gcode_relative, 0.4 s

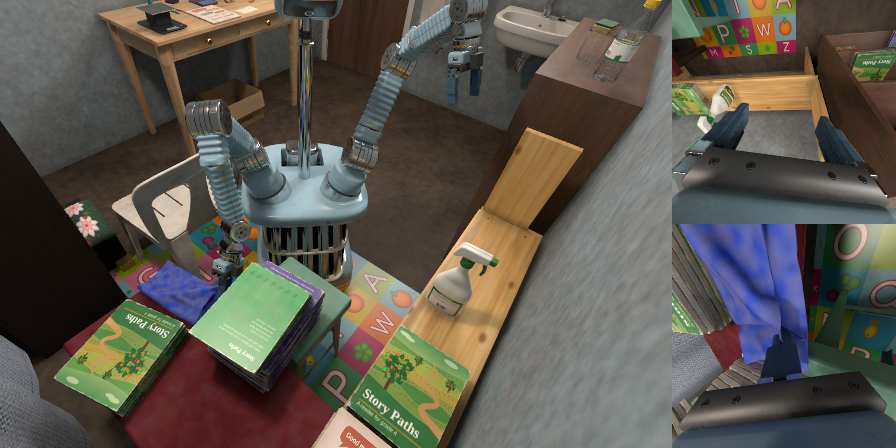R 492 -294 491, 49 -26 -83, -67 49 -56, 2. L 206 452 1010, 29 17 -94, -50 87 0, 94. Camera 1108 -86 1476, -66 14 -73, 14 99 7

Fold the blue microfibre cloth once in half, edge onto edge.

T1 G91 G1 X1.1 Y2.9 Z-3.6 A-0.1 B0.0 C0.2 S24.1
